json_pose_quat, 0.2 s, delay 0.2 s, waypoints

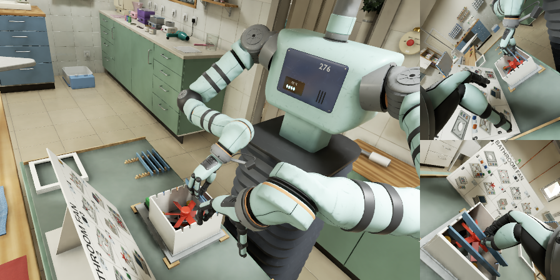R 384 -51 990, 10 -5 -99, 99 -6 10, 0, tips 13 33 105, 18 45 106, 4 44 106. L 506 152 1105, 0 0 -100, -9 100 0, 81, tips 13 10 103, 18 -89 104, 3 -90 105. Base. Camera 797 367 1512, -62 -60 -51, -75 65 14
{"right": {"position": [0.384, -0.051, 0.990], "rotation": [0.053, 0.726, 0.685, 0.016], "gripper": 0.000, "thumb": [0.013, 0.033, 0.105], "index": [0.018, 0.045, 0.106], "middle": [0.004, 0.044, 0.106]}, "left": {"position": [0.506, 0.152, 1.105], "rotation": [0.003, 0.045, -0.999, 0.002], "gripper": 0.081, "thumb": [0.013, 0.010, 0.103], "index": [0.018, -0.089, 0.104], "middle": [0.003, -0.090, 0.105]}, "base": [0.000, 0.000, 0.000]}

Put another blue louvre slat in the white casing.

{"right": {"position": [0.384, -0.051, 0.985], "rotation": [0.063, 0.705, 0.706, 0.019], "thumb": [0.014, 0.045, 0.100], "index": [0.018, 0.038, 0.102], "middle": [0.004, 0.038, 0.104]}, "left": {"position": [0.506, 0.153, 1.105], "rotation": [0.001, 0.052, -0.999, 0.002]}}
